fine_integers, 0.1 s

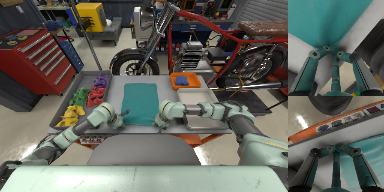R 341 -101 901, 6 6 -100, 74 67 9, 1, tips 0 -9 147, 8 4 144, -5 5 144. L 340 153 902, 12 -14 -98, -45 -89 7, 0, tips 0 3 144, 14 -2 146, -4 -3 145. Base. Head 0 52. Camera 101 1 1531, 61 0 -79, 0 -100 0
34133,-10081,90136,12628,28446,1288,105,0,-946,14690,791,359,14425,-549,500,14394,34023,15317,90194,29466,-6965,2291,0,0,297,14405,1431,-219,14564,-387,-305,14499,0,0,0,1,9067

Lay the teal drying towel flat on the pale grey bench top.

33989,-10211,89922,12559,28540,729,1585,0,1275,13311,-1577,-893,12667,1548,-919,12695,33931,15628,89888,29626,-6895,2174,1627,0,-1212,13398,-1357,806,12710,1800,1030,12658,-7,-2,0,-10,9068
